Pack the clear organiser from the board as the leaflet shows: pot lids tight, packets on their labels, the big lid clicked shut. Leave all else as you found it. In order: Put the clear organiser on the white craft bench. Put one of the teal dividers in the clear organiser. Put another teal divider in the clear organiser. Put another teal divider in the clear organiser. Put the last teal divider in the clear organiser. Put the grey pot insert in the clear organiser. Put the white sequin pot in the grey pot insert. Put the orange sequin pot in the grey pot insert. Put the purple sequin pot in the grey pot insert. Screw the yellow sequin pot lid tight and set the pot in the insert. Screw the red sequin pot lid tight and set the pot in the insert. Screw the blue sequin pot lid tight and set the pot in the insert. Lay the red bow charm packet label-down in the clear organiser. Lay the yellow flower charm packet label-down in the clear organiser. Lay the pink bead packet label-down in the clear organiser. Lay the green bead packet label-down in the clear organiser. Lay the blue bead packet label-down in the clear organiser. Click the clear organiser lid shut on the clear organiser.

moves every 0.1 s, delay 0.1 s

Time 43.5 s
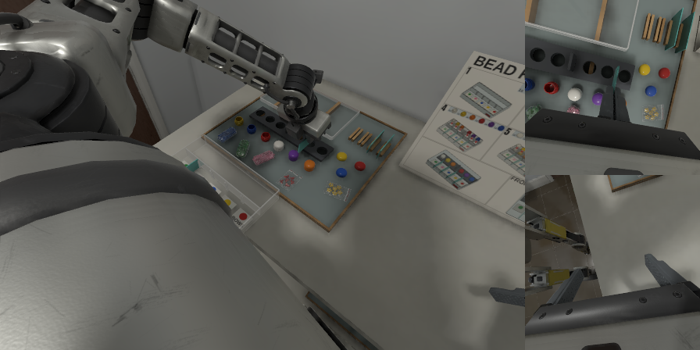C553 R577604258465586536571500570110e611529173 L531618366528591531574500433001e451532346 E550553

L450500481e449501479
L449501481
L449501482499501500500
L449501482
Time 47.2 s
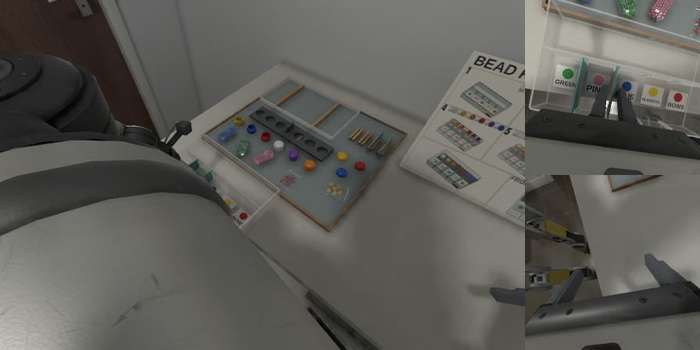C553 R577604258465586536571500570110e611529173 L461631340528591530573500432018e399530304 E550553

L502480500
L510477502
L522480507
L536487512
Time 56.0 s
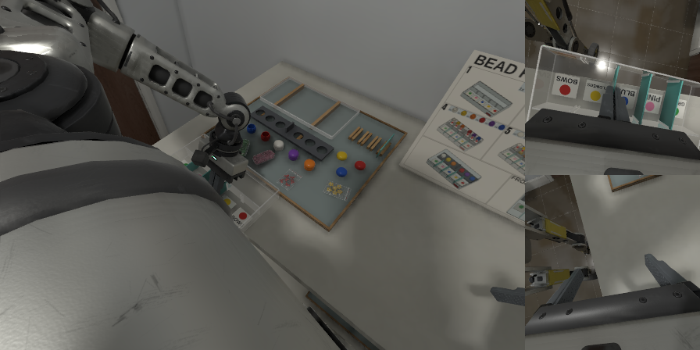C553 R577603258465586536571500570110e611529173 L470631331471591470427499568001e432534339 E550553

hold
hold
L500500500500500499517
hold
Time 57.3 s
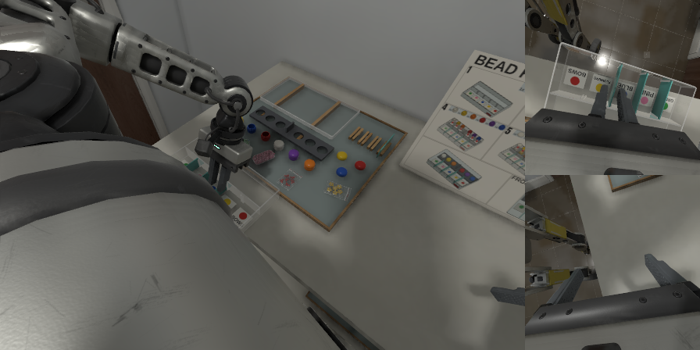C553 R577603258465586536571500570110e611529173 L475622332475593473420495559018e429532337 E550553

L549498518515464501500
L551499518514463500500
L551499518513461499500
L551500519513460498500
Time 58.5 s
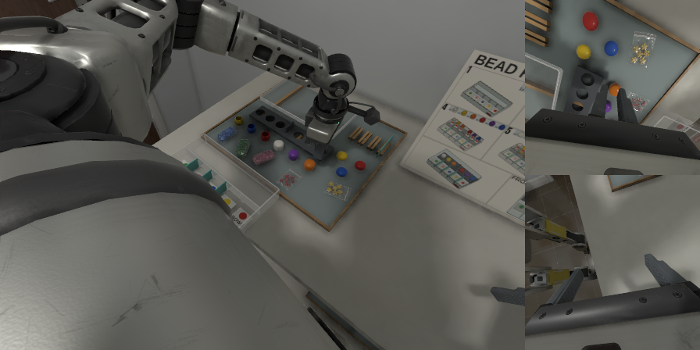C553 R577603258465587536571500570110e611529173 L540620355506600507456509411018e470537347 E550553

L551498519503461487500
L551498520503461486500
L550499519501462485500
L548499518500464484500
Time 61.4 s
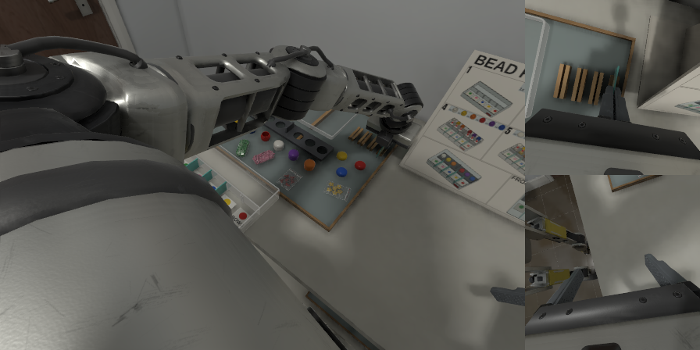C553 R577603258465586536571500570110e611529173 L588631372529590532574500433001e510553329 E550553

L491476496501507504500
L481476491501515508500
L469482485501524512500
L460490481501531516500
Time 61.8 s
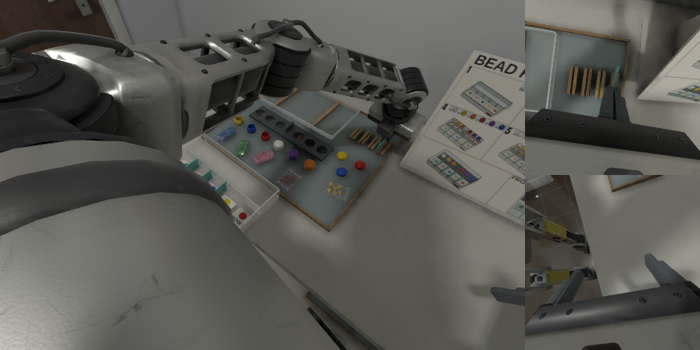C553 R576603258465586536571500570110e611529173 L584621370528591531566505425001e503547336 E550553

L456495479500535517500
L454498478499537517500e468485514
L453501477498538516500e468488511
L453501477497539515500e469489509
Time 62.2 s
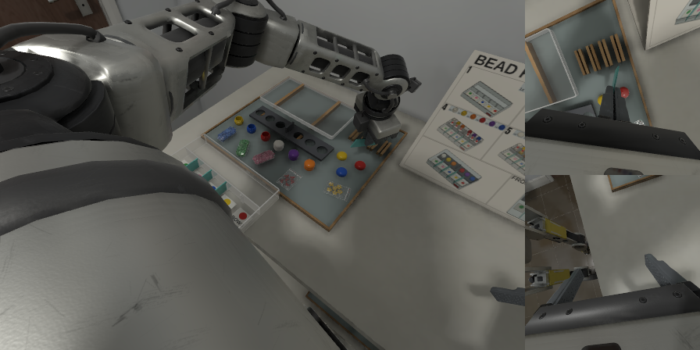C553 R577603258465586536571500570110e611529173 L566618362519596520520516403001e489540344 E550553

L453501476496539513500
L453501477495539512500
L453501477494540511500
L453501477493540510500
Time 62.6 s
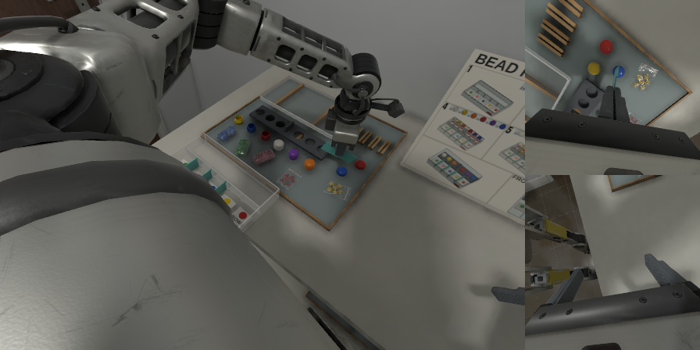C553 R577603258465586536571500570110e611529173 L546618352508599508462510408001e475536347 E550553

L452501477491540509500
L452501477490540508500
L453500477489540506500
L453500477488540505500e473495497
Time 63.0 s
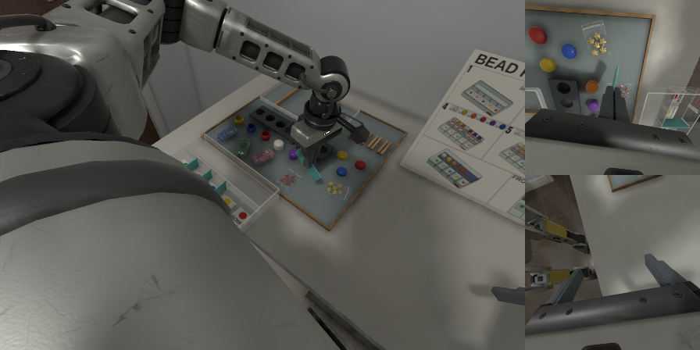C553 R577603258465586536571500570110e611529173 L528618344497600497421496439001e462534347 E550553

L453500477487539503500
L454500477486538502500
L454500478485538501500
L456500479485537500500
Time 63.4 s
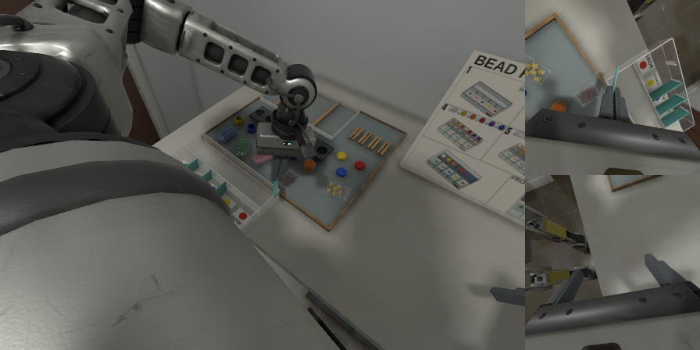C553 R577603258465586536571500570110e611529173 L506618332484597483401485503001e449534346 E550553

L457502479485535499500
L460503480485532498500
L468505484487525498500
L477507489490518498500
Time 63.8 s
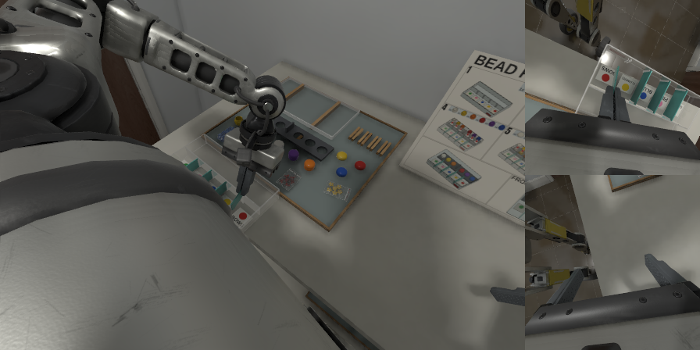C553 R577603258465586536571500570110e611529173 L487619324474593472416493554001e438534342 E550553

L488505495494510499500
hold
hold
hold
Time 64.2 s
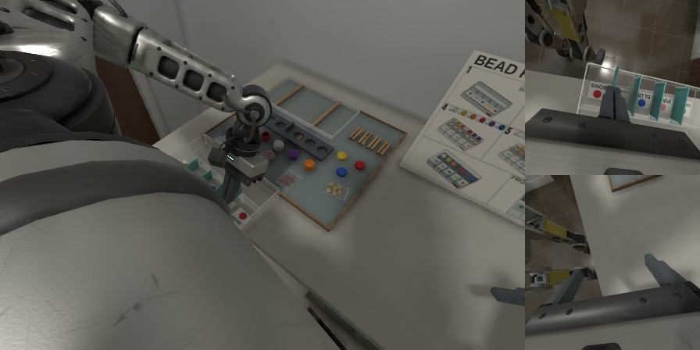C553 R577603258465586536571500570110e611529173 L481620321471590468427501568001e435534340 E550553

L500505500
L499511500501501501500
L499514500
L500514500500500500500
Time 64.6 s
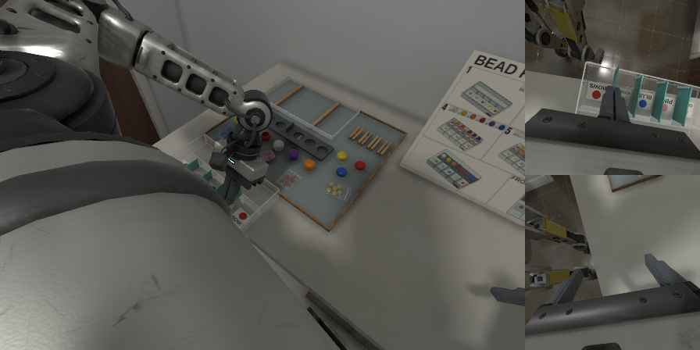C553 R577603258465586536571500570110e611529173 L480624321469590469427499569001e436535341 E550553

L500515500
L500516500
L500512500e507501503
L500508500
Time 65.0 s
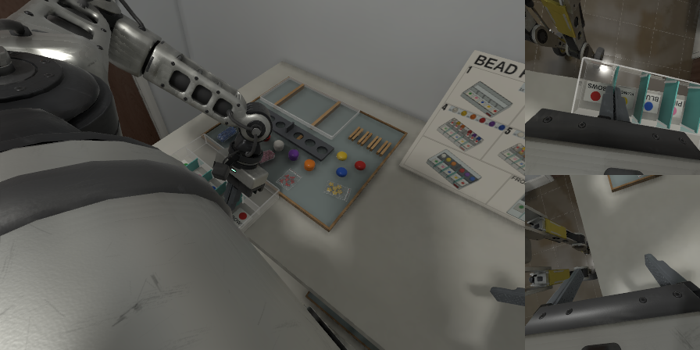C553 R577603258465586536571500570110e611529173 L481630321470590468427500569001e439537342 E550553

L501504500
hold
hold
L500500500500500500500
hold
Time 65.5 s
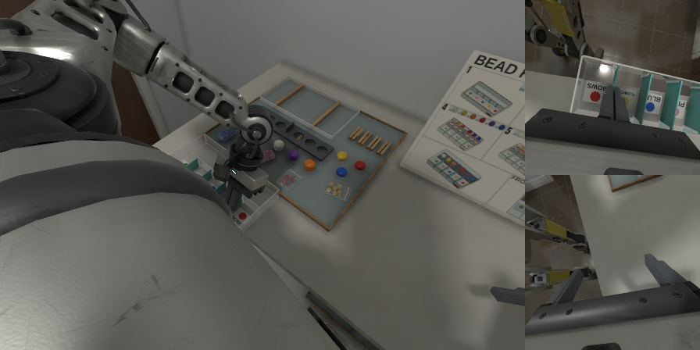C553 R577603258465586536571500570110e611529173 L481631321469589468428499569001e441537343 E550553

hold
hold
L500500500500500500519
hold
hold
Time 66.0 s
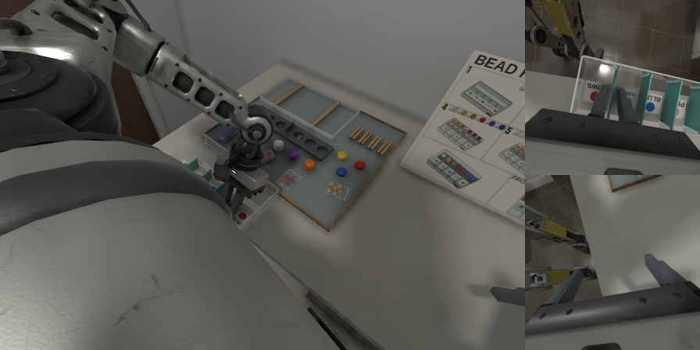C553 R577603258465586536571500570110e611529173 L481631321469590468428499569020e441537343 E550553

hold
L500497500
L500488500501500499500
L501480502502498499500
L502477506503493501500
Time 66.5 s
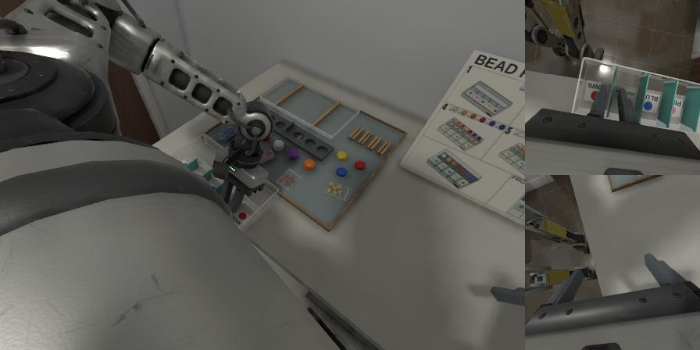C553 R577603258465586536571500570110e611529173 L481627321470590469427499569020e439536342 E550553

L505480512505486503500
L510486521509477505500
L512493528512469507500
L514496532514465507500
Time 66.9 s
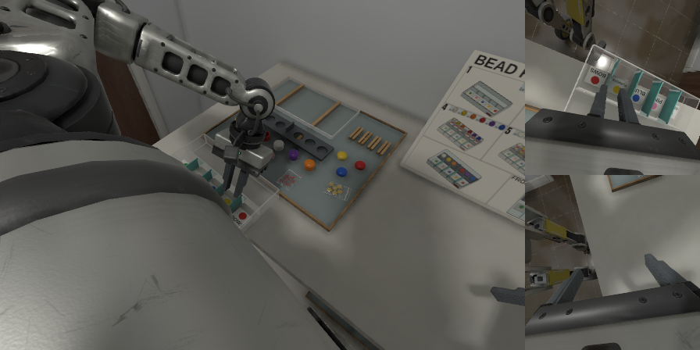C553 R577603258465586536571500570110e611529173 L483620326472591470415491552020e436534341 E550553

L514498533514464507500
L514498533513463506500
L514499533513462506500e509498504
L514499533513462505500e512497505
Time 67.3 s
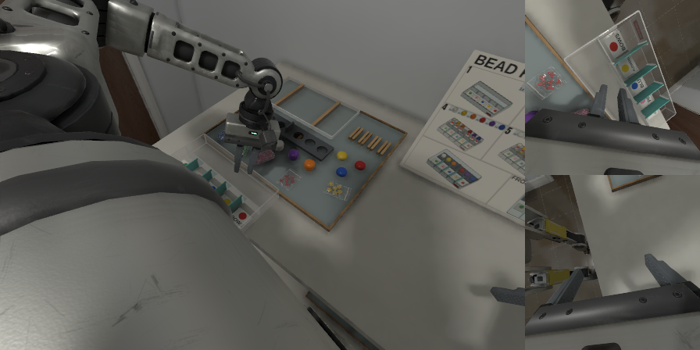C553 R577603258465586536571500570110e611529173 L490619342478595477404475490020e438534342 E550553

L514498533512462504500e510497504
L514498533511462504500e511498504
L514498534511461503500
L514499533511461502500
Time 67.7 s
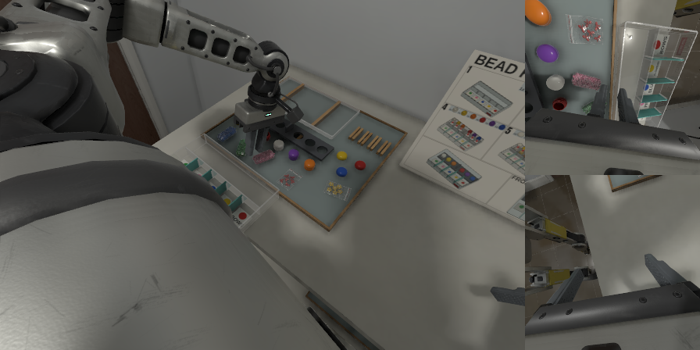C553 R577603258465586536571500570110e611529173 L495618354483597482423475442020e443532344 E550553

L514499533510461502500
L515498533509461501500
L514498534509461501500
L513498533508461500500
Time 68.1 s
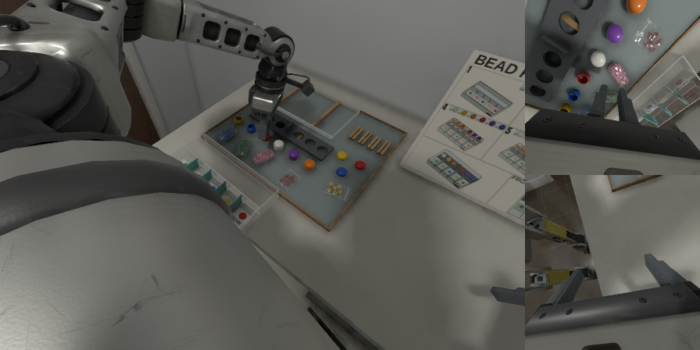C553 R577603258465586536571500570110e611529173 L502617371490599489477487404020e449533346 E550553

L514498533508461499500
L514499533507461499500
L514500532506462498500e521502503
L513501530506464498500e521502502
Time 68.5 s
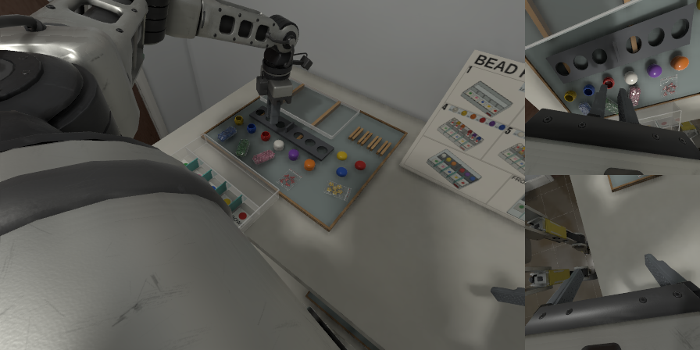C553 R577603258465586536571500570110e611529173 L508617385495600495535497406020e457534347 E550553

L511502527505468498500e520503501
L509505521503475498500
L506506515502483498500
L503504507502492499500
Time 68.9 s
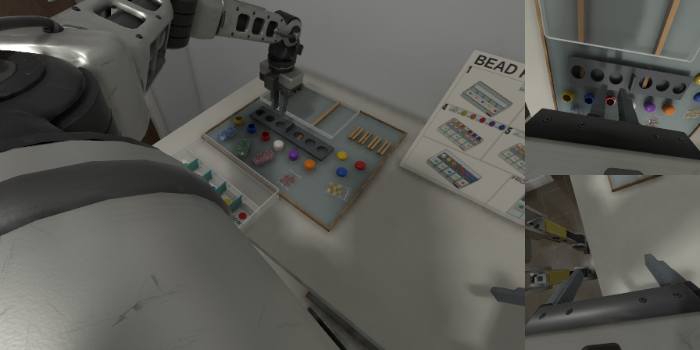C553 R577603258465586536571500570110e611529173 L512618394499600499569500427020e466536347 E550553

hold
hold
hold
L500508499
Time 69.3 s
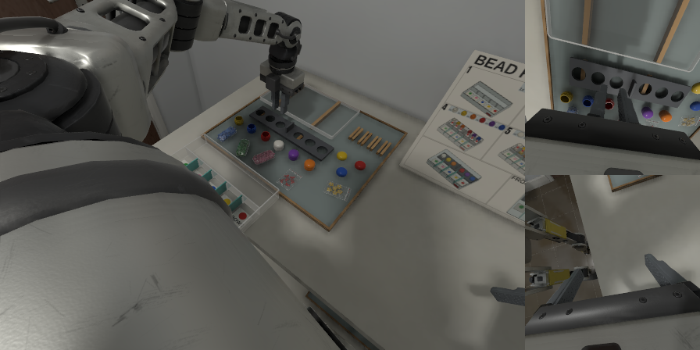C553 R577603258465586536571500570110e611529173 L513619396500600501574500432020e467537347 E550553

L500517498500501500500
L500521498
L500519499
L500515499
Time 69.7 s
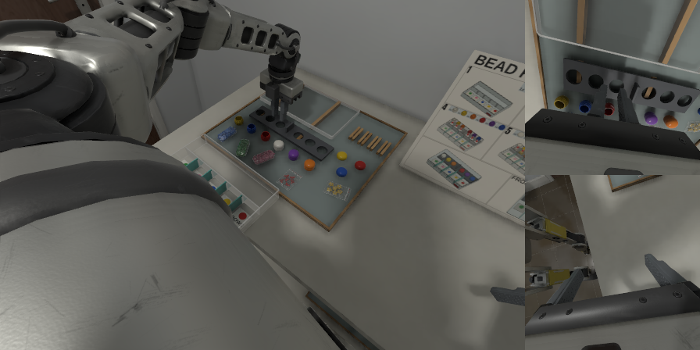C553 R577603258465586536571500570110e611529173 L513626395500600500573500432020e469540347 E550553

L500511500
L500506500
hold
L500500500
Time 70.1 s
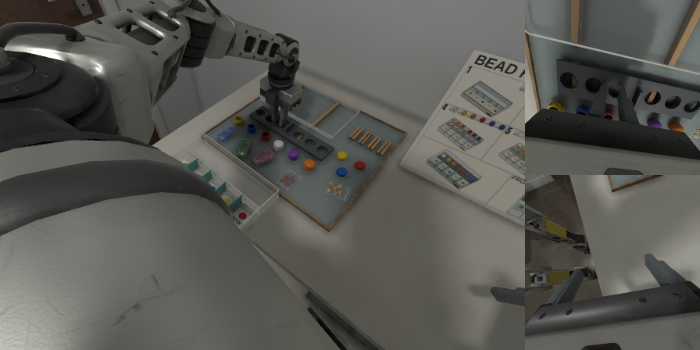C553 R577603258465586536571500570110e611529173 L513630395500600501573500432020e471543346 E550553

hold
L500500500500500500480
hold
hold
hold
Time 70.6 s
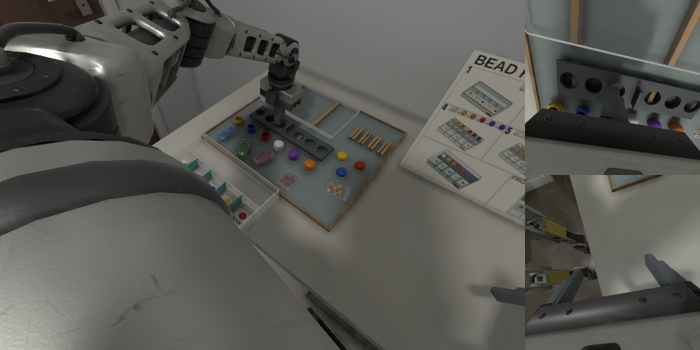C553 R577603258465586536571500570110e611529173 L513630395500600501573500432000e471543346 E550553

L500499500
L500492500
L499484500
L496479496
L492479489
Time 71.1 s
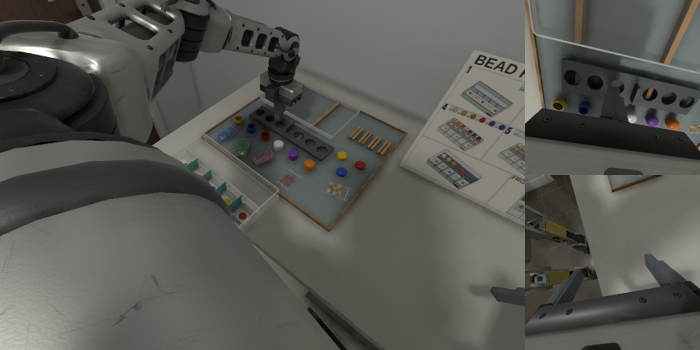C553 R577603258465586536571500570110e611529173 L513625395500600501573501432000e469541347 E550553

L484483478
L477488468499500500500
L473493463
L472497462
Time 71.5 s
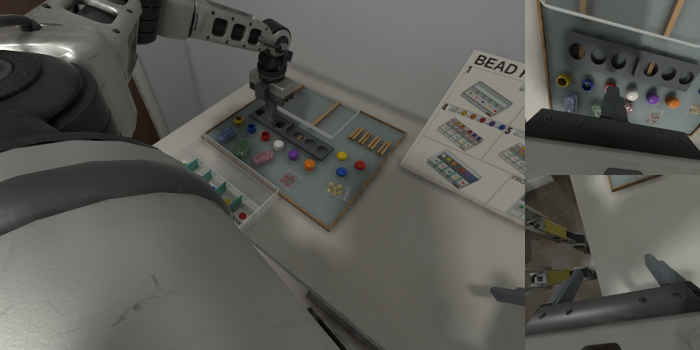C553 R577603258465586536571500570110e611529173 L505619385500600501573500432000e454534347 E550553

L471499461
L471500460
L471501461
L472501462
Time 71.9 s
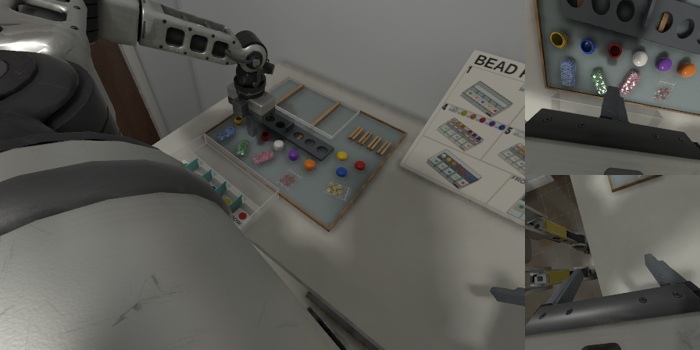C553 R577603258465586536571500570110e611529173 L493618368500600501573501432000e436532341 E550553

L473502464
L475504466
L481506474
L488507483
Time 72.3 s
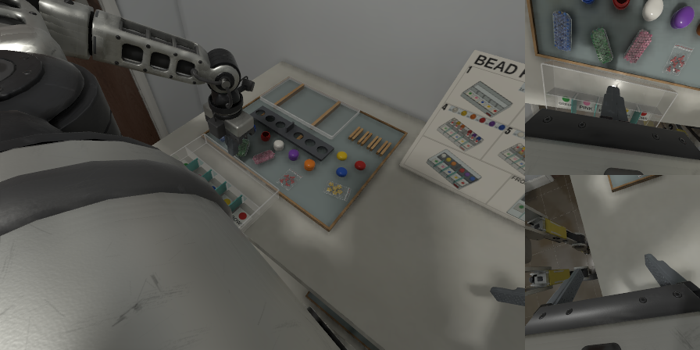C553 R577603258465586536571500570110e611529173 L481619353500600501573501432000e422531333 E550553

L494505491
hold
hold
hold
L509496509500500500520
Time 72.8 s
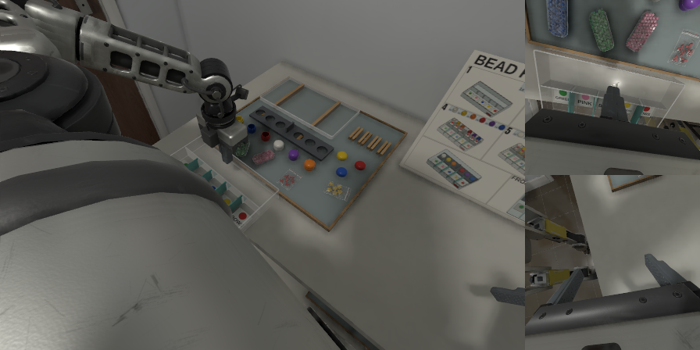C553 R577603258465586536571500570110e611529173 L479621350500600500573500432000e419531330 E550553

L519492518
L529492527
L535494532
L539496536e541499524
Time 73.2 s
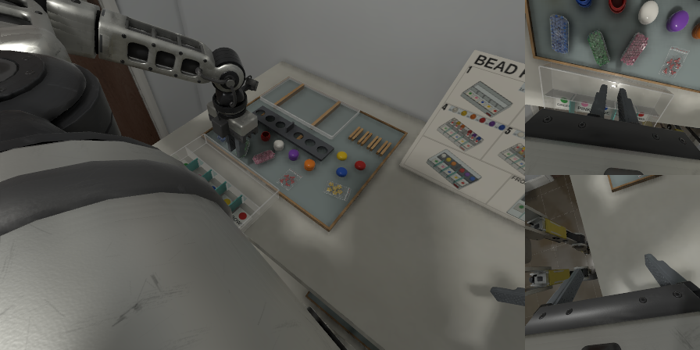C553 R577603258465586536571500570110e611529173 L486618357500600500573500432020e425532335 E550553

L540498537e546496523
L540498538e548498519
L539499537e547504514
L537501535e548507511
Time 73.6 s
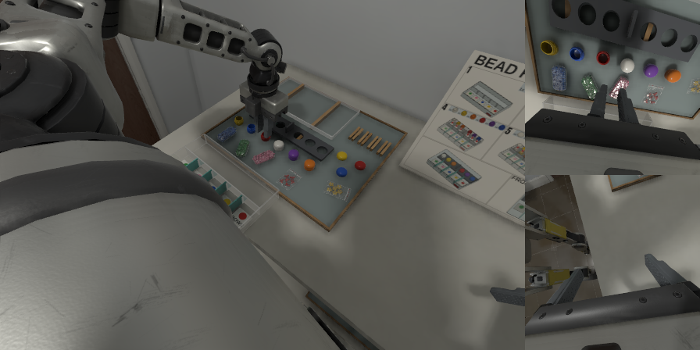C553 R576603258465587536571500570110e611529173 L504617372500600500573500432020e445531344 E550553

L535503532
L528505526
L519507518
L509505510
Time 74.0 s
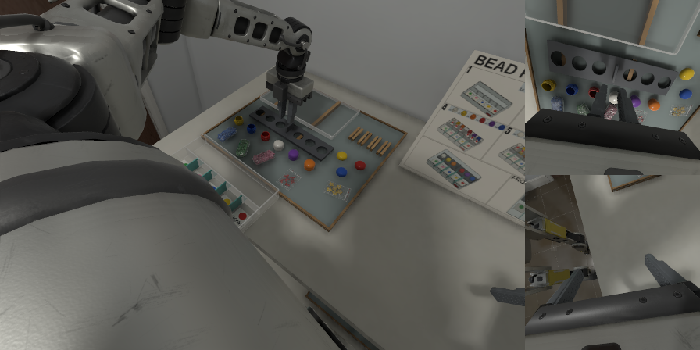C553 R576604258465586536571500570110e611529173 L517618385500600500573500432020e464535347 E550553

L503502503
hold
hold
hold
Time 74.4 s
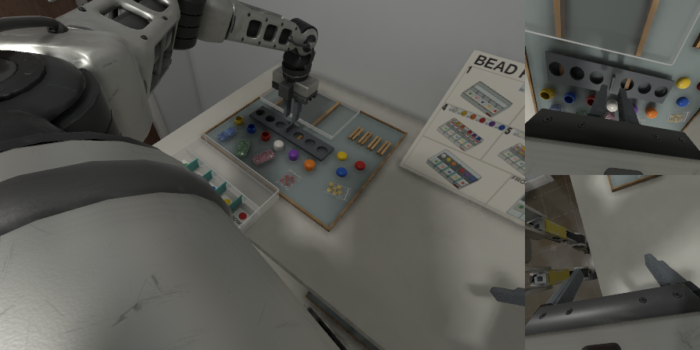C553 R577603258465586536571500570110e611529173 L521620388500600500573500432020e469536347 E550553

hold
L499509501
L499517501
L499520500
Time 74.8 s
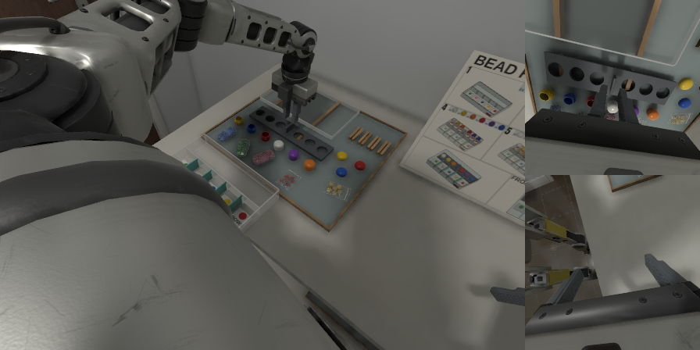C553 R577603258465586536571500570110e611529173 L521622388500600500573500432020e469537347 E550553

L500518500
L500515500
L500511500
L500506500
